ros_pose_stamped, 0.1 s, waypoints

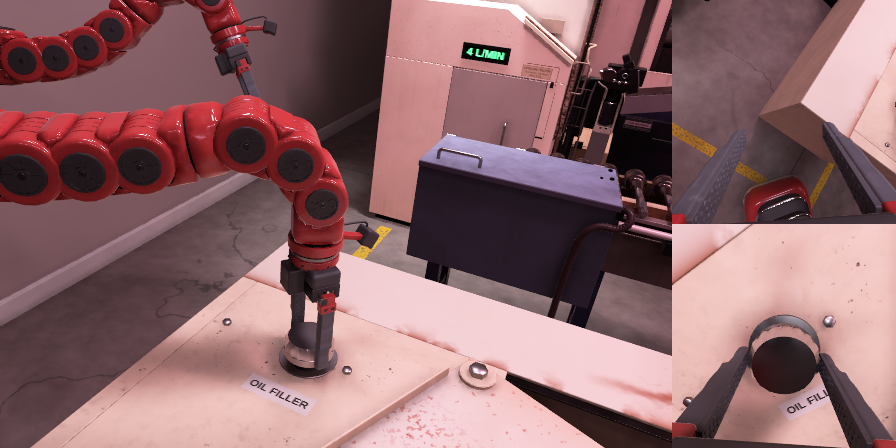R 693 -340 31, -1 0 -100, 14 -99 0, 72. L 717 126 211, 31 -33 -89, -10 -94 32, 80. Camera 508 -908 535, 31 83 -47, 95 -32 7
right_pose: {position: {x: 0.6926, y: -0.3396, z: 0.0311}, orientation: {x: -0.998, y: -0.070, z: 0.003, w: 0.002}}
right_gripper: {position: 0.0716}
left_pose: {position: {x: 0.7166, y: 0.1265, z: 0.2106}, orientation: {x: 0.972, y: -0.024, z: 0.162, w: 0.168}}
left_gripper: {position: 0.0800}

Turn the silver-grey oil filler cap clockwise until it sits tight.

right_pose: {position: {x: 0.6936, y: -0.3397, z: 0.0312}, orientation: {x: -1.000, y: -0.010, z: 0.000, w: -0.001}}
right_gripper: {position: 0.0608}
left_pose: {position: {x: 0.7168, y: 0.1264, z: 0.2106}, orientation: {x: 0.972, y: -0.025, z: 0.162, w: 0.168}}
